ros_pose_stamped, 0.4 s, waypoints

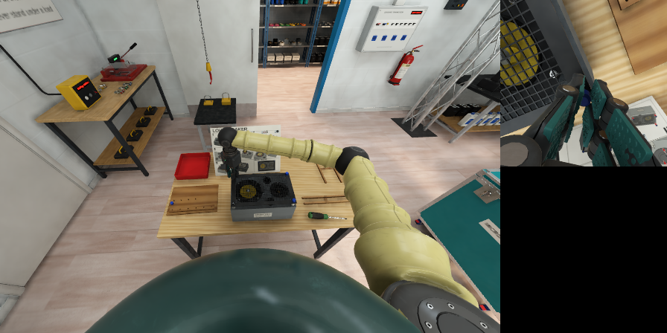R 676 32 183, 0 -1 -100, 68 74 -1, 11. Base. Head -5 48. Camera 129 -8 841, 67 -6 -74, -9 -100 0
pose: {position: {x: 0.6762, y: 0.0321, z: 0.1833}, orientation: {x: 0.363, y: 0.932, z: -0.004, w: 0.000}}
gripper: {position: 0.0106}
base: {forward: 0.0000, left: 0.0000, turn_left: 0.000}
head: {pan: -0.087, tilt: 0.838}

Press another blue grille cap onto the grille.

pose: {position: {x: 0.6756, y: 0.0326, z: 0.1733}, orientation: {x: 0.362, y: 0.932, z: -0.004, w: -0.001}}
gripper: {position: 0.0000}
head: {pan: -0.086, tilt: 0.838}
